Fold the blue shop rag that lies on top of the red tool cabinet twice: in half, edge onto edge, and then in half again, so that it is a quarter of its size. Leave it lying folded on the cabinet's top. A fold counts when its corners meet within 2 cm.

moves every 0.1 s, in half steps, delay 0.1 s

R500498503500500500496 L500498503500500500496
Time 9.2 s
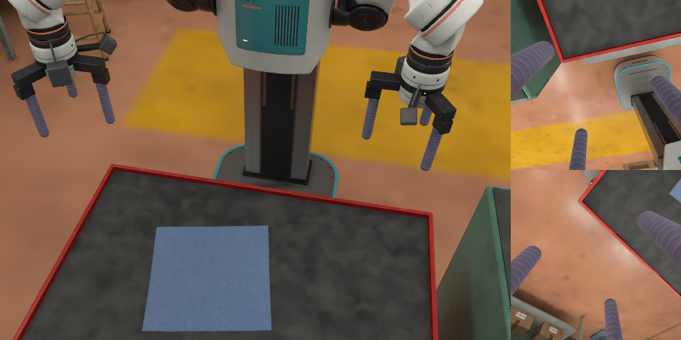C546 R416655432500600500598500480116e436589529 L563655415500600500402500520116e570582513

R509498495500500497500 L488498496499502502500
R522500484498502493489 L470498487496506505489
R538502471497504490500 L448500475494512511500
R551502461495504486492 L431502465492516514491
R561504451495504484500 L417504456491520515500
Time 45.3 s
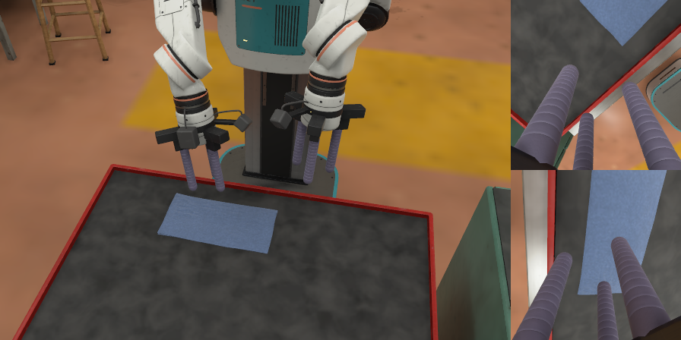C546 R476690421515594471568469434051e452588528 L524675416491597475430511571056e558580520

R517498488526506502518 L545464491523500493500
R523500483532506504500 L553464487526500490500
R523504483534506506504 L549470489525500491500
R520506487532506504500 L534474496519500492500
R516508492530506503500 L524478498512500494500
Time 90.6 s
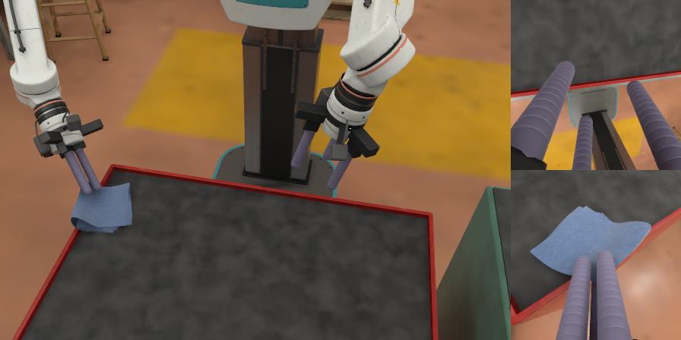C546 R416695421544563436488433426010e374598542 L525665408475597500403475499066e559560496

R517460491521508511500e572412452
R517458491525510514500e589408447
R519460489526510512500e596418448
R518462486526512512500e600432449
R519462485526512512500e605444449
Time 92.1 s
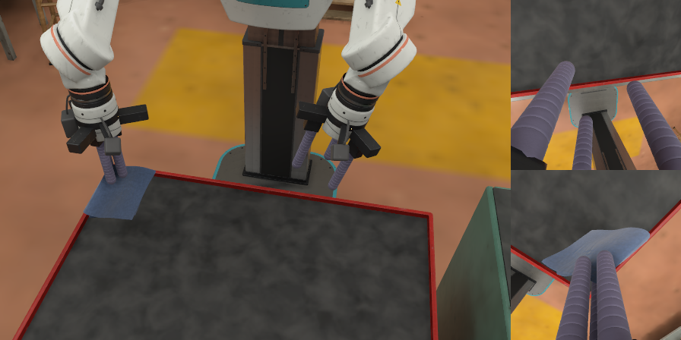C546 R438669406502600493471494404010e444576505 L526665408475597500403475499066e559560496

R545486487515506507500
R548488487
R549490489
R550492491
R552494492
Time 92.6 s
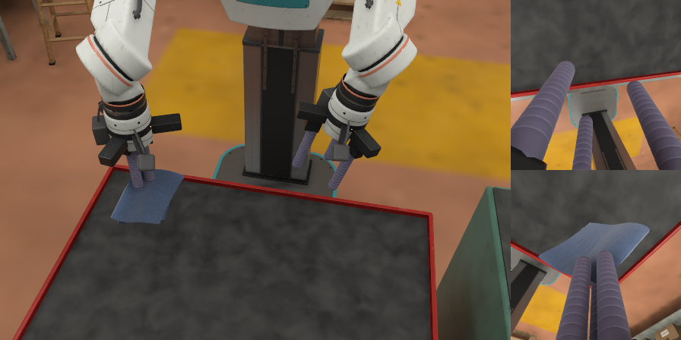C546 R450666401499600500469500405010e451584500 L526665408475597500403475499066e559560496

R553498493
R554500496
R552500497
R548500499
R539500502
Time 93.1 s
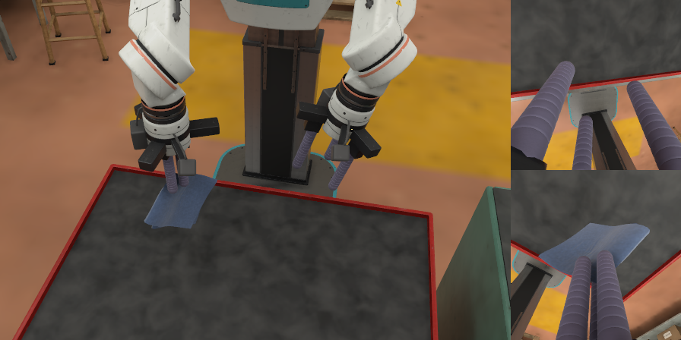C546 R467666399499600500469500405010e460589497 L526665408475597500403475499066e559560496

R525498504
R509498505
hold
hold
hold
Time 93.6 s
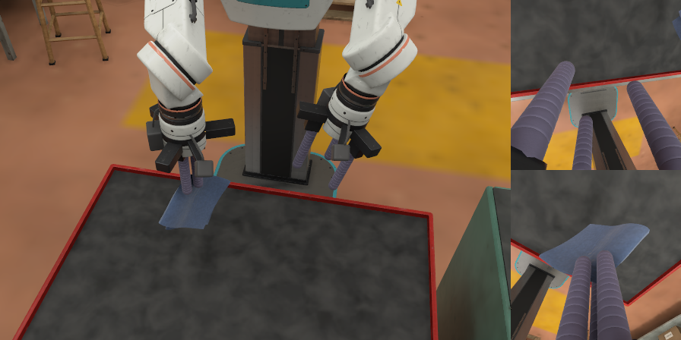C546 R470666398500600500469500405010e461590497 L526665408475597500403475499066e559560496

hold
hold
R495498506
hold
hold
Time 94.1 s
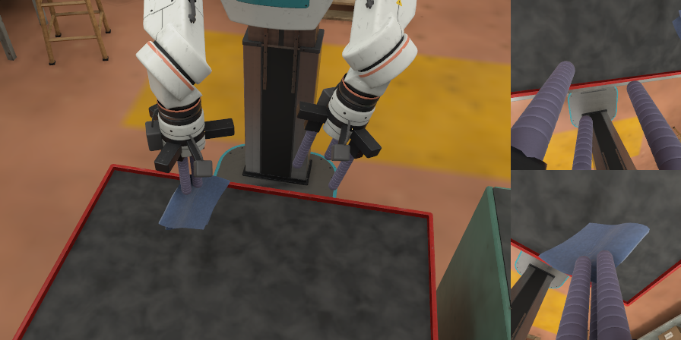C546 R470666399500600500469500405010e461590497 L526665408475597500403475499066e559560496

R498498506
hold
hold
hold
hold
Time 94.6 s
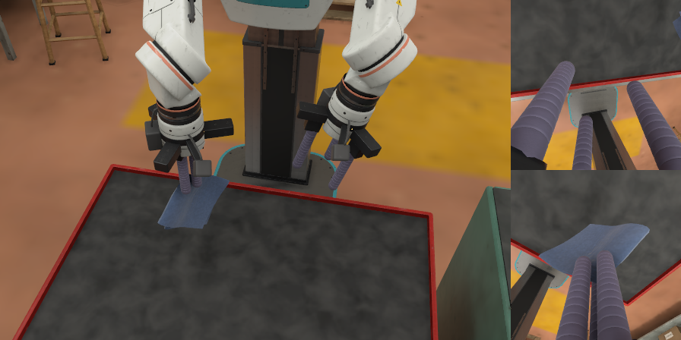C546 R470666399500600500469500405010e461589497 L526665408475597500403475499066e559560496

hold
hold
R499498504501492498500
R499498504501482498500
R498498506500474500500
R498498506500468500500
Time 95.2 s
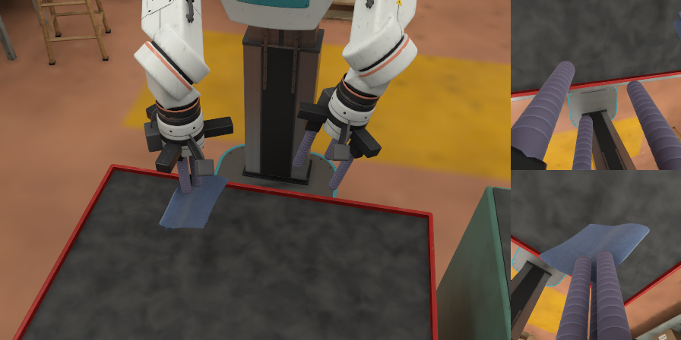C546 R470666399500600500476501403010e460590497 L526665408475597500403475499066e559560496

R498498506500464500500
R499498504500464500500
R499498504500464500500
R499500504500466500500
R499500504500468500500
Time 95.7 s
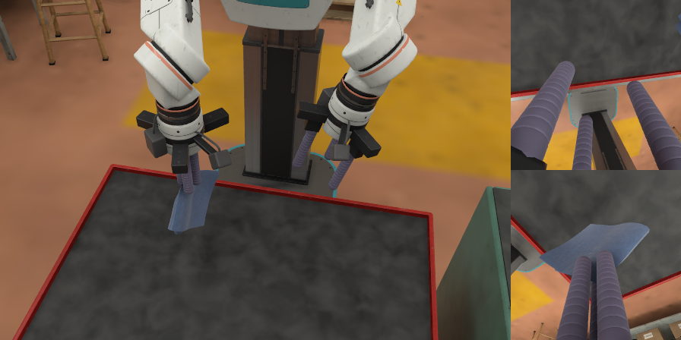C546 R470666399500600501512501401010e459590497 L526665408475597500403475499066e559560496

R498498506500472500500
R498498506500484500500
hold
R499498504
hold
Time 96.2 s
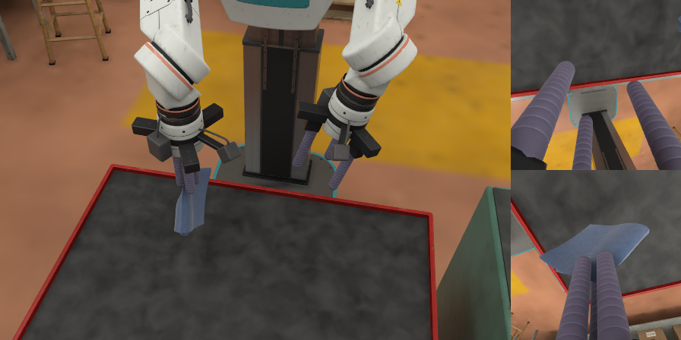C546 R470666399500600501528501404010e458590497 L526665408475597500403475499066e559560496

hold
hold
hold
hold
hold
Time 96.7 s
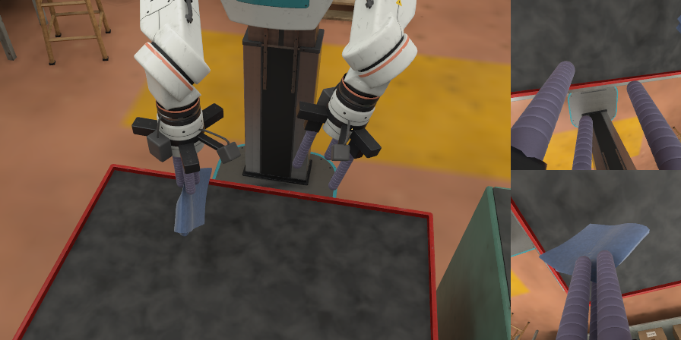C546 R470666399500600501528501404010e458590497 L526665408475597500403475499066e559560496

R499498504500498500500
R499498504500486500500
R498498506498472499500
R498498506498456499500
R499498504500440500500
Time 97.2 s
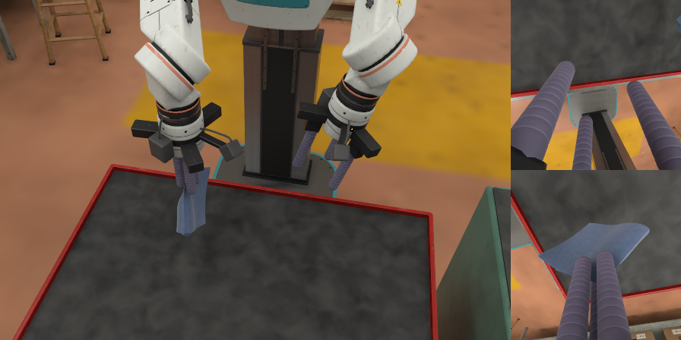C546 R470666399500600500542500409010e457589497 L526665408475597500403475499066e559560496

R499498504500428500500
R498498503500422500500
R498498503501416498500
R498498506501414498500
R498498506498414499500
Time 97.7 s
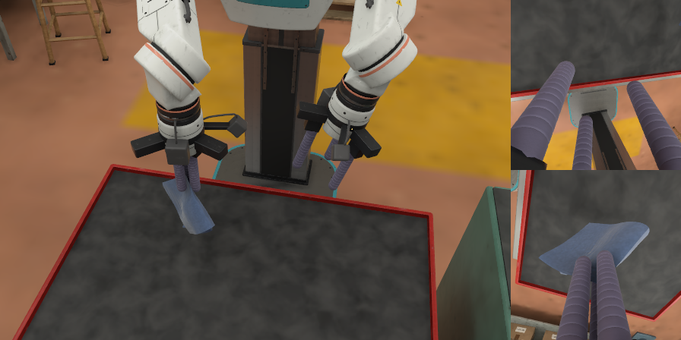C546 R470666399500600501589500454010e455591496 L526665408475597500403475499066e559560496

R499498504498414499500
R499496504500414500500
R499498504500414500500e485524491
R499500504500414500500
R496500505501412498500
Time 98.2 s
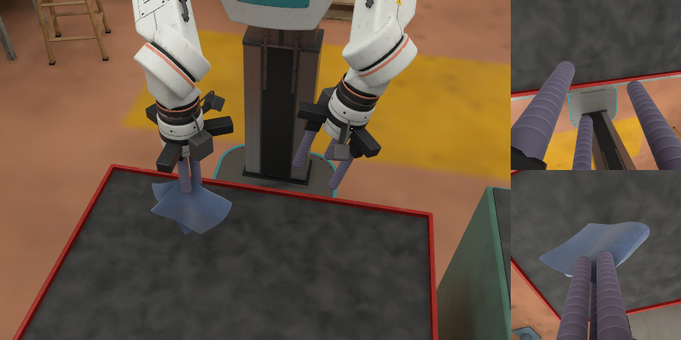C546 R470666399500600501594500535010e451592495 L526665408475597500403475499066e559560496

R498498506501412498500
R498496506498414499500
R499498504500414500500
R499498504500420500500
R499500504500428500500
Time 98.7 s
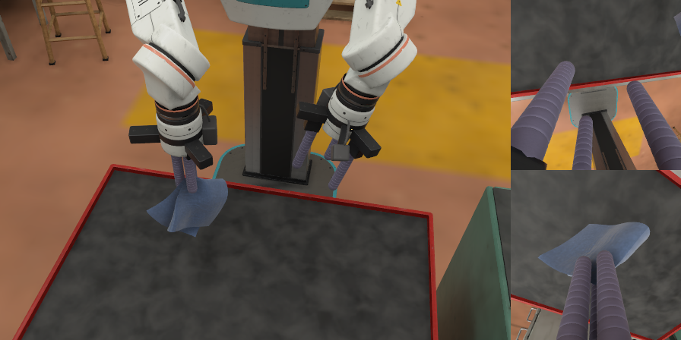C546 R470666399500600502530499596010e447595495 L526665408475597500403475499066e559560496

R499496504498440499500
R499498504500452500500
R499498504500464500500
R501500506500474500500
R499498504500486500500
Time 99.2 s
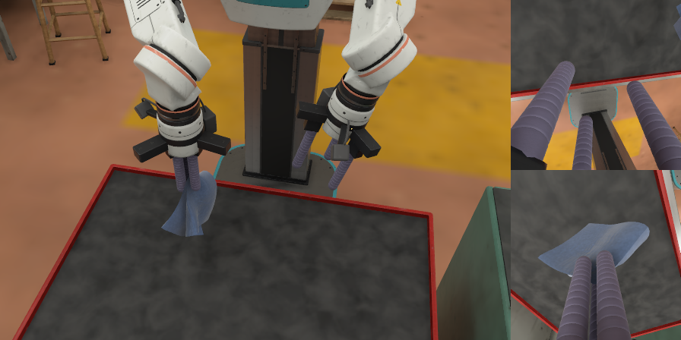C546 R470666399500600501484499599010e445595494 L526665408475597500403475499066e559560496

hold
hold
hold
hold
hold
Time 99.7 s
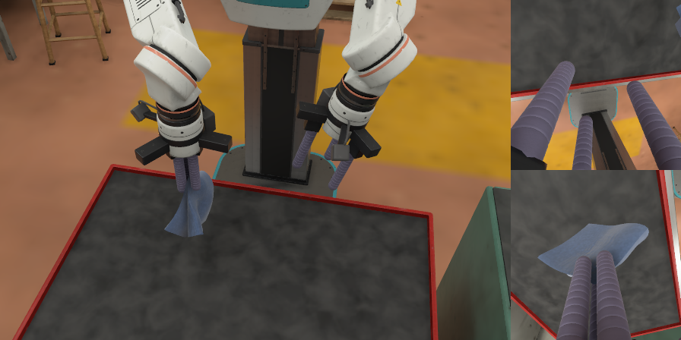C546 R470666399500600501478499598010e445596494 L526665408475597500403475499066e559560496

hold
hold
hold
hold
hold
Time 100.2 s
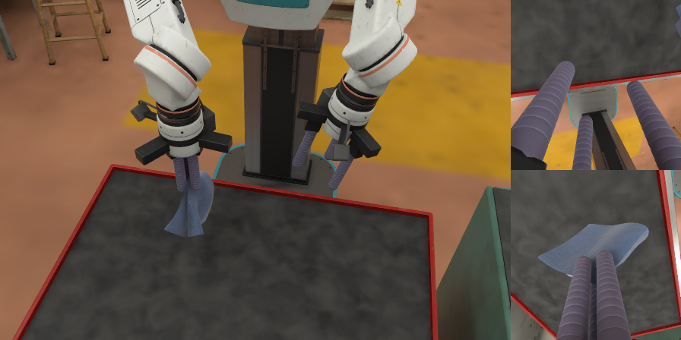C546 R470666399500600501479499598010e445596494 L526665408475597500403475499066e559560496

hold
hold
hold
R499502504495500494500
R498508506493500487500e459500504
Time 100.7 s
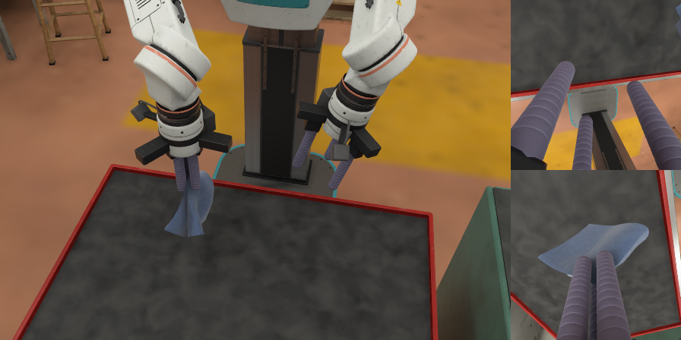C546 R470666399500600501479499598010e445596494 L526665408475597500403475499066e559560496

R495510506492500481500e449504504
R492514507491498478500
R488514506493498477500
R485514509494500478500
R479514511495500484500
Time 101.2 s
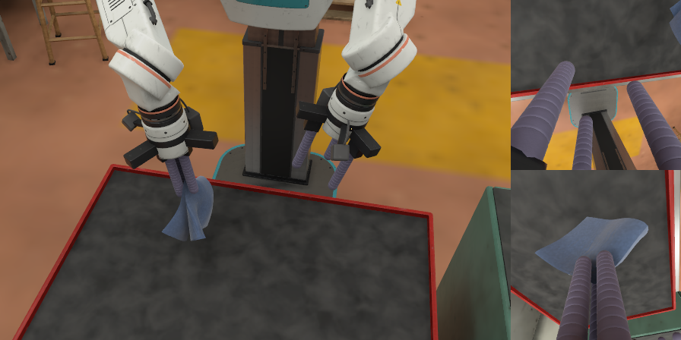C546 R468671400518598494479510597010e427593499 L526665408475597500403475499066e559560496

R473512512496500489500
R469510511
R465510513
R463512512500500497500
R463514512499500494500
